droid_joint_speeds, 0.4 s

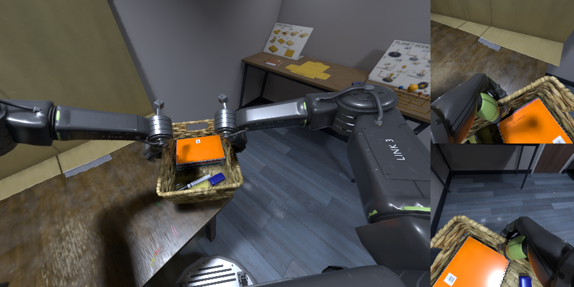R joints 97 27 -109 101 -116 86 -8, 545 -127 886, 40 31 -86, 13 -95 -28, 7, tips 15 41 124, 20 63 125, 4 62 125, -13 60 122, -28 58 109. L joints 105 25 -120 101 -110 78 -5, 544 136 883, 40 -30 -87, -12 -95 27, 7, tips 16 -30 123, 22 -52 126, 4 -51 125, -12 -50 122, -28 -88 110. Torso joints 378. Base. Head -8 46. Camera 107 -11 1348, 68 -10 -72, -14 -99 0

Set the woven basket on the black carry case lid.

[0.00, 0.00, 0.00, 0.00, 0.00, 0.00, 0.00, 1.00, 0.000, 0.000, 0.000, 0.000, 0.000, 0.000, 0.000, 0.000, 0.000, 0.000, 0.000, 0.000, 0.000, 0.000, 0.000, 0.00, 0.00, 0.00, 0.00, 0.00, 0.00, 0.00, 1.00, 0.000, 0.000, 0.000, 0.000, 0.000, 0.000, 0.000, 0.000, 0.000, 0.000, 0.000, 0.000, 0.000, 0.000, 0.000, 0.000, -0.051, -0.133, -0.609, 0.00, 0.00]
